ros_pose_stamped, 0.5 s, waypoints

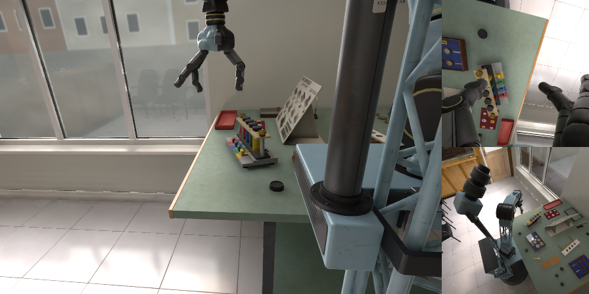R 412 451 326, -1 2 -100, -15 99 2, 106, tips 0 -70 176, 30 125 157, 0 59 178, -30 125 157. Base. Camera -404 337 441, 92 13 -38, 12 -99 -5
pose: {position: {x: 0.4122, y: 0.4512, z: 0.3260}, orientation: {x: 0.075, y: -0.997, z: -0.008, w: 0.003}}
gripper: {position: 0.1058}
thumb: {thumb_x: 0.0000, thumb_y: -0.0697, thumb_z: 0.1763}
index: {index_x: 0.0303, index_y: 0.1245, index_z: 0.1568}
middle: {middle_x: 0.0000, middle_y: 0.0594, middle_z: 0.1780}
ring: {ring_x: -0.0303, ring_y: 0.1245, ring_z: 0.1569}
base: {forward: 0.0000, left: 0.0000, turn_left: 0.000}

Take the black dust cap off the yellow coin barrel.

pose: {position: {x: 0.4968, y: 0.3684, z: 0.2880}, orientation: {x: 0.127, y: -0.992, z: -0.010, w: -0.001}}
gripper: {position: 0.0687}
thumb: {thumb_x: 0.0000, thumb_y: -0.0527, thumb_z: 0.1757}
index: {index_x: 0.0303, index_y: 0.1242, index_z: 0.1573}
middle: {middle_x: 0.0000, middle_y: 0.0372, middle_z: 0.1645}
ring: {ring_x: -0.0303, ring_y: 0.1242, ring_z: 0.1573}
